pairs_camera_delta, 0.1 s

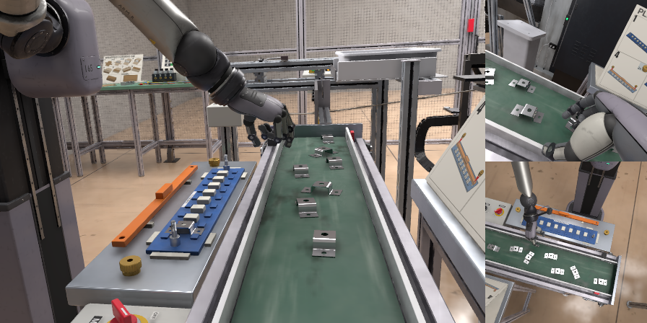R 51 -35 727, 18 76 62, 95 4 -32, 27, tips 13 12 104, 13 67 105, 5 37 62, -8 34 55. Base. Camera 1138, -5 -96 -26

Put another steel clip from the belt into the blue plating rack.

position x=+45 y=+7 z=-36 rotation rx=+1.7 ry=+3.0 rz=-0.1 grip=+1 thumb thumb_x=+0 thumb_y=+0 thumb_z=+0 index index_x=+0 index_y=+0 index_z=+0 middle middle_x=+0 middle_y=+0 middle_z=+0 ring ring_x=+0 ring_y=+0 ring_z=-1 | base forward=+0 left=+0 turn_left=+0.0
